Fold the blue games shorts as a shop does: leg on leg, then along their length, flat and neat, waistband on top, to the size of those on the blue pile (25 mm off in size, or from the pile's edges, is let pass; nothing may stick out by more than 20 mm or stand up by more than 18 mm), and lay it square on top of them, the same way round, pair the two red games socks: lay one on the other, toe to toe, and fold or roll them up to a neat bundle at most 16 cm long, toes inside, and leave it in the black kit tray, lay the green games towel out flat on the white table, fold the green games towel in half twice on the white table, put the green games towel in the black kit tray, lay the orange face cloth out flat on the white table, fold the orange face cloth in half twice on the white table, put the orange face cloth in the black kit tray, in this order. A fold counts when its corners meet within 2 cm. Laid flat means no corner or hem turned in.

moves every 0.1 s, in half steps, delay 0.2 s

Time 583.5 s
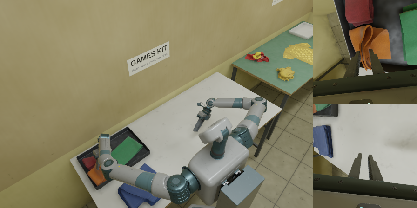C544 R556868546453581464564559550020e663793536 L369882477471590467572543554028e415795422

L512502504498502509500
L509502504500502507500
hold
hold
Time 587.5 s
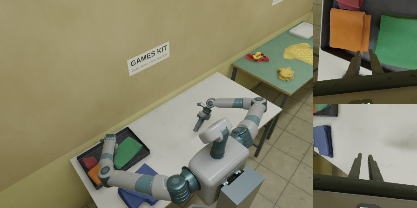C544 R556868546453581464564559550020e663793536 L390884485488598485539519590026e412798414

L510514483512470494500
L509514484512470494500e495510471
L510518483512470494500e494510468
L510518483512470494500
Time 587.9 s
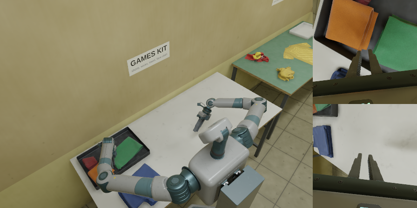C544 R556868546453581464564559550020e663793536 L392887483495600492519509598022e410801406

L510518483512474494503
L509518484511476496500
L507514488508482496496
L506510492505488496495
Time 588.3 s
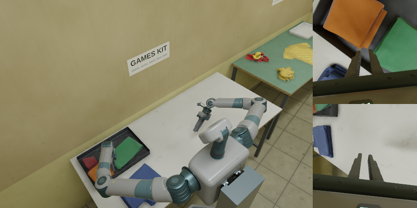C544 R556868546453581464564559550020e663793536 L394890480498600498503502600025e409803399

hold
hold
hold
hold
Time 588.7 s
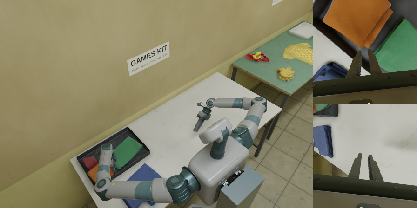C544 R556868546453581464564559550020e663793536 L395891479500600500498500600020e409804397

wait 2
L500510497
L500522497
L500532497
L498536499
L500536497
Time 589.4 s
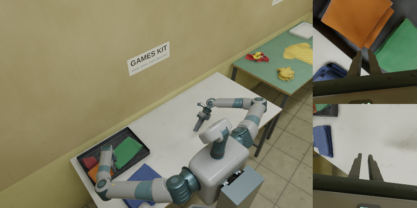C544 R556868546453581464564559550020e663793536 L395894479500600500498500600020e409804397

L500534497
L501524498
hold
hold
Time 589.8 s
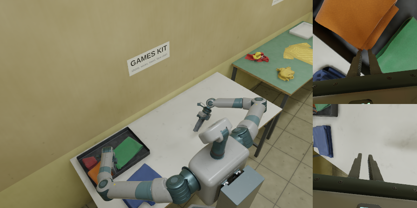C544 R556868546453581464564559550020e663793536 L394900479500600500498500600020e411808399

hold
L501500496500500500497
L499500494
L500500493500500500497
L500500493
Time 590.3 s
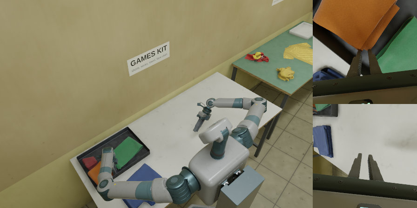C544 R556868546453581464564559550020e663793536 L394901479500600500498500600017e411808399

L500500493500500500497
L500500493
L502500491500500500497
L502500491
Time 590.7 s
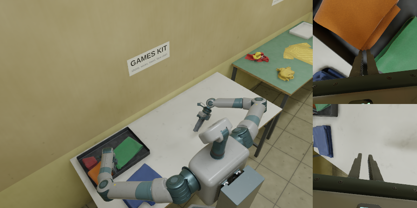C544 R556868546453581464564559550020e663793536 L394901479500600500498500600011e411808398

L502500491500500500497
L500500493
hold
hold
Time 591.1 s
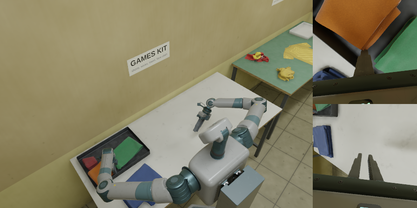C544 R556868546453581464564559550020e663793536 L394901478500600500498500600000e411808397

hold
L501498496
L501494496
L500488497
L500484497
L500478497
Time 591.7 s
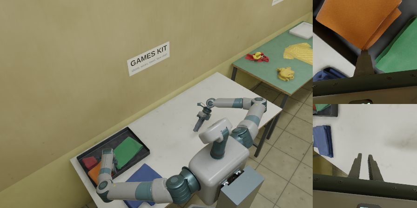C544 R556868546453581464564559550020e663793536 L395901477500600500498500600000e410808397

L501476498
L500480500
hold
hold
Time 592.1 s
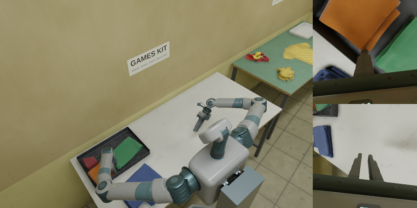C544 R556868546453581464564559550020e663793536 L394898477500600500498500600000e410807396

hold
L501490498500504500538
L500480497499508502500
L497472498496516502500
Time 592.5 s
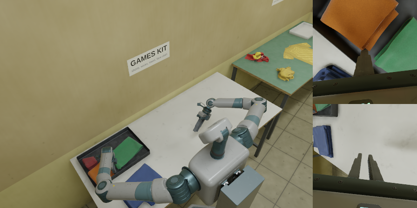C544 R556868546453581464564559550020e663793536 L394896477500600500499500600009e409806396

L493470500493520502500e497478520
L490472503493524502500
L486472505493526502500
L485476504493528502500
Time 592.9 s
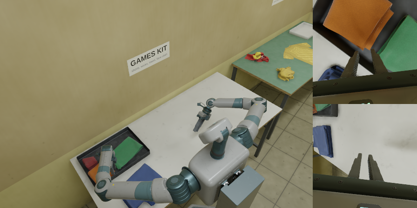C544 R556868546453581464564559550020e663793536 L393892477498600497509503600038e409803398

L484480505492530504500
L484482505489534504500
L482486507489538504500
L480486507489540504500
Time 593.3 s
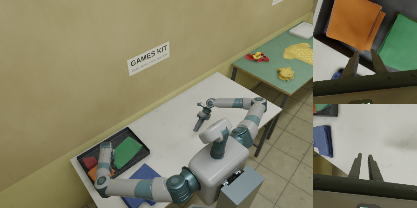C544 R556868546453581464564559550020e663793536 L391889478496600493524507597038e409801400

L477488507489540504500
L476488509488540506500
L474490511488540506500
L474492511489538504500
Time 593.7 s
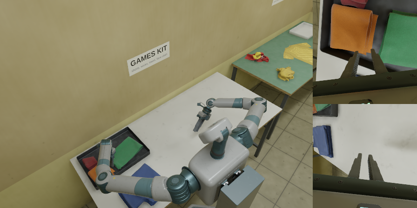C544 R556868546453581464564559550020e663793536 L387887480492599488545514588038e409799406

L476494512492532504500
L481496508493524502500
L488496506496516502500
L494498501498510503500
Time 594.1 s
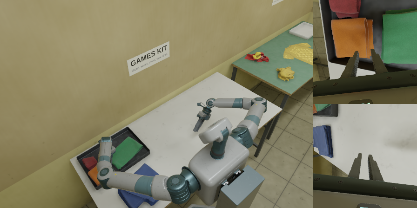C544 R556868546453581464564559550020e663793536 L383886482487598485562520576038e411798411

hold
L500498497
L500498497500500500500
hold
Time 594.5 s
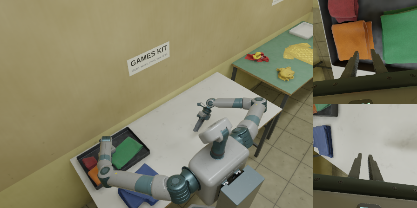C544 R556868546453581464564559550020e663793536 L382886483484597484566523571038e412798413

hold
hold
L496500499501500498500
L492506501505500496500
L483514502508500493500
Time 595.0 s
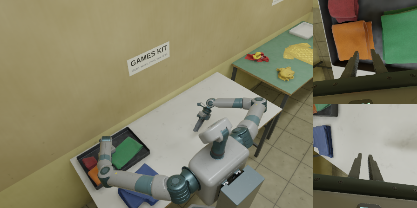C544 R556868546453581464564559550020e663793536 L382886483485597484566522571038e412798413

L479524501510500490500
L480530503514502488500
L485536504514502488500e507516500
L490538503512502491500
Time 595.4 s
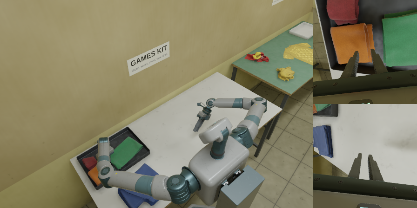C544 R556868546453581464564559550020e663793536 L379889484489599488567516572038e412799413

L495538504506500495500
L499532502
L501524498
L501512498
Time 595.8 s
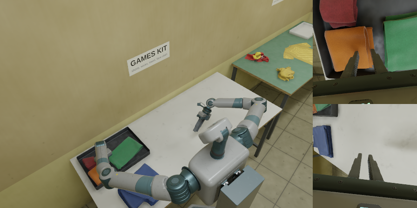C544 R556868546453581464564559550020e663793536 L377896485494600493568509572038e414803414

hold
hold
hold
L500502497500500500497
L499502494500500500508
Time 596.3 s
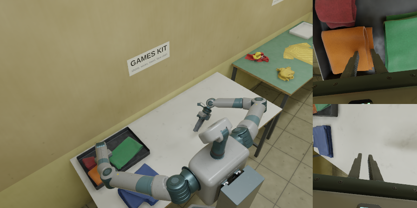C544 R556868546453581464564559550020e663793536 L377898485494600494568509572038e414804414

L498502493500500500497
L496500492
L496500492502500501497
hold
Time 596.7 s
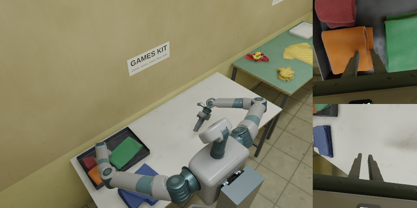C544 R556868546453581464564559550020e663793536 L377898485494600493568509572032e414804414

L498500493500500500497
L498500493
L498498493500500500497
L495498494
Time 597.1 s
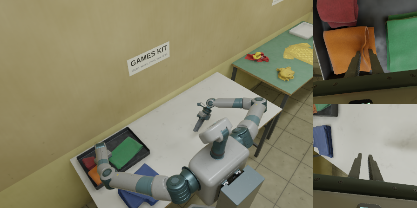C544 R556868546453581464564559550020e663793536 L376898484494600494568509572026e414804414

L495498494500500500497
L496500492
L498500493501500498497
L498500493
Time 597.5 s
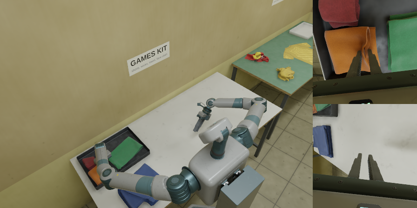C544 R556868546453581464564559550020e663793536 L376898483494600494568509572020e414804413

L499500494500500500497
hold
L500500497500500500497
hold
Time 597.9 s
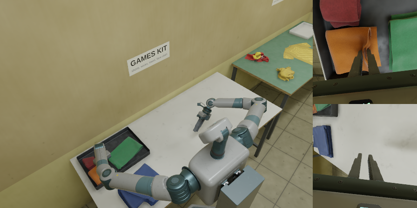C544 R556868546453581464564559550020e663793536 L375898482494600494568508572014e413804413

L500500497500500500497
hold
L501500498
hold
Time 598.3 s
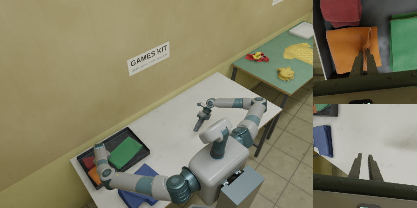C544 R556868546453581464564559550020e663793536 L375898482494600493568509572010e413804413

hold
L501496498502500501497
L501492498
L500486497
L498480496501500498500
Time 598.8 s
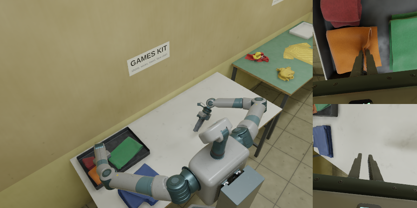C544 R556868546453581464564559550020e663793536 L375898482494600493568509572008e413804413

L495472494
L493466492
L493460490501500498497
L493458490501502498500
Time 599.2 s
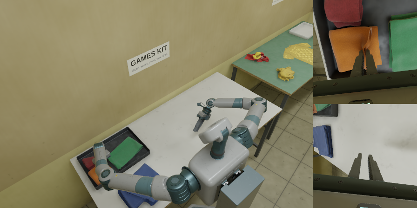C544 R556868546453581464564559550020e663793536 L374895482494600494568508572008e412803411

L491456486
L489456484502502497500
L488454483
L486454482502502497500e489472484
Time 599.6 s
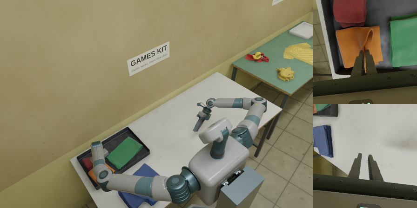C544 R556868546453581464564559550020e663793536 L372887480495600495569507572006e410799407

L485456481
L487458480502502497500
L486458479502502497500
L484458478502502497500
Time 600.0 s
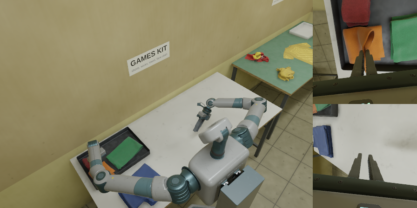C544 R556868546453581464564559550020e663793536 L370880478496600496570505571006e408795404

L483460480504502498500
L483460480505502496500
L485460481
L486460482502502497500
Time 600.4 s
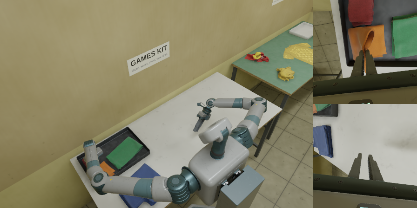C544 R556868546453581464564559550020e663793536 L367874474498600498571503571006e406792400

L489462484502504497500
L492462487
L494460488502502497500
L496458489502502497500
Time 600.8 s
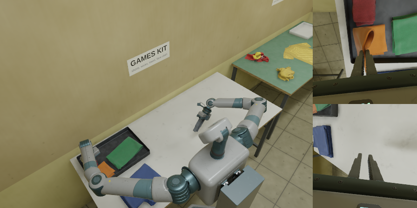C544 R556868546453581464564559550020e663793536 L365868472500600500572500570006e405789397

L494458491502502497500
L498460493502502497500
L499460494502502497500
L501460496502502497500
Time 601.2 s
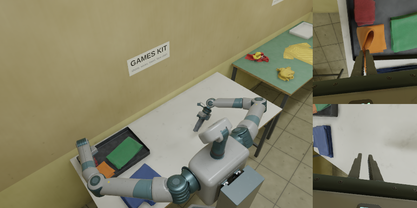C544 R556868546453581464564559550020e663793536 L364860470502600501572498569006e404786395

L501460498504502498500
L503462500
L506464499502500497500
L506468499
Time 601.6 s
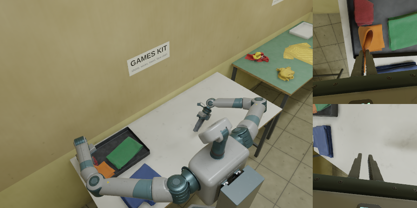C544 R556868546453581464564559550020e663793536 L364855470503600503573496568006e403784394

L504476501501500498500
L503482500e500488507
L503490500
hold
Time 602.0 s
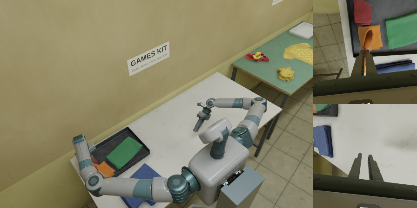C544 R556868546453581464564559550020e663793536 L364850471504600504573495568006e403782393

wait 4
L504496498
L504494498
L506490499
L506486502
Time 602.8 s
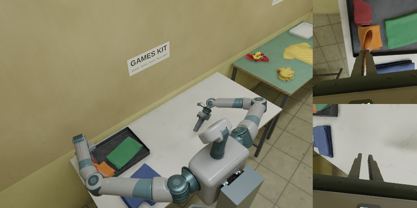C544 R556868546453581464564559550020e663793536 L364849471504600503573495568006e403781393

L508482503
L511480506
L514480505
L514480505
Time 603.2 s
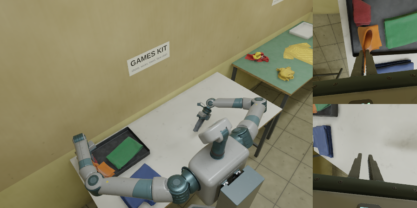C544 R556868546453581464564559550020e663793536 L365847471504600503573495568006e403780393

L514478505
L514478505
L515480506
L514482505
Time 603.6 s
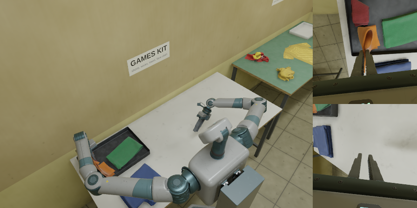C544 R556868546453581464564559550020e663793536 L367844473504600504573495568006e403778393

L510484503
L506488502
hold
L503496500
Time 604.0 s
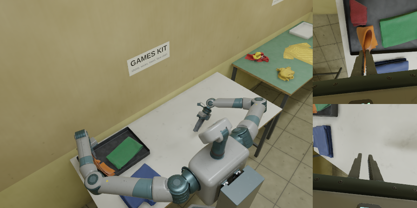C544 R556868546453581464564559550020e663793536 L369841474504600504573495568006e403778393

hold
hold
L504496498
L506496499
L509492502
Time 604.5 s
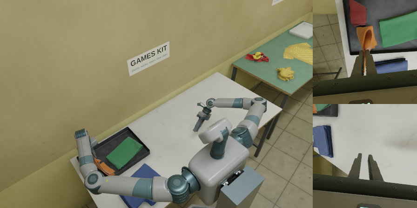C544 R556868546453581464564559550020e663793536 L369841474504600504573495568006e403777394

L512490504
L517486508500502500500
L518484509499502502500
L520482510
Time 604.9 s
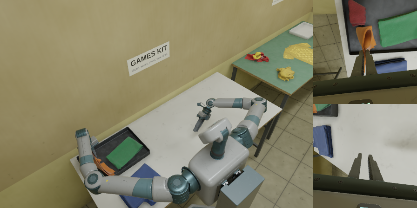C544 R556868546453581464564559550020e663793536 L371840475504600504573495568006e403777394

L520482513499502502500
L523482513
L525480514499502502500
L526480515
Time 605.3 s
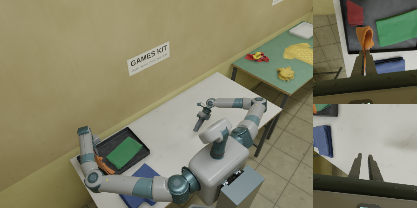C544 R556868546453581464564559550020e663793536 L374837477503600503574496568006e403776396

L526480515
L527480518499502502500
L527482518e503486525
L528482516
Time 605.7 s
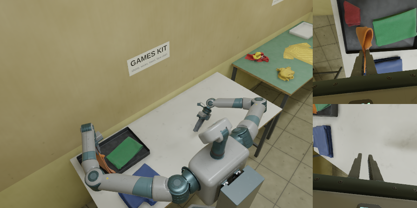C544 R556868546453581464564559550020e663793536 L378834480502600502574498567006e403775398

L528482516499500502500
L526482515499500502500
L525484514
L518488509
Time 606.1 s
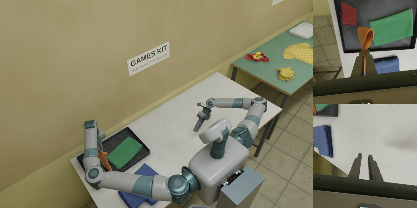C544 R556868546453581464564559550020e663793536 L382831483501600501574499567006e403773399

L514492505
hold
hold
L501498498
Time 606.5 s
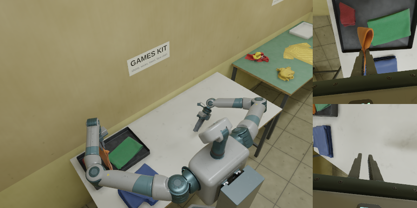C544 R556868546453581464564559550020e663793536 L385830485500600501574499567006e404772401

hold
hold
hold
hold
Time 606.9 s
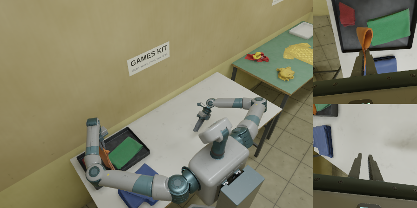C544 R556868546453581464564559550020e663793536 L386830485501600501574499567006e404772402

hold
hold
hold
hold
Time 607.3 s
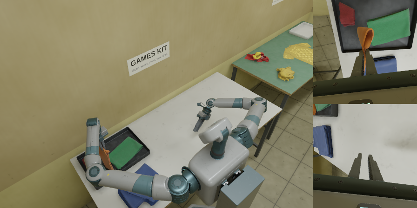C544 R556868546453581464564559550020e663793536 L386830485501600501574499567006e404772402

hold
hold
L501498498499500502500
hold
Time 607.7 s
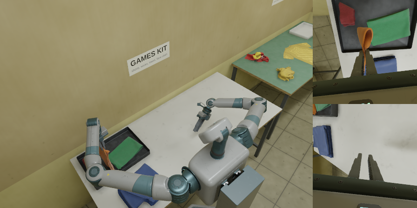C544 R556868546453581464564559550020e663793536 L386830485501600501574499567006e404772402

hold
hold
hold
hold
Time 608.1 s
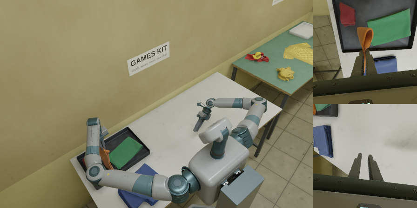C544 R556868546453581464564559550020e663793536 L386830485500600500574500567006e404772402

hold
hold
hold
hold
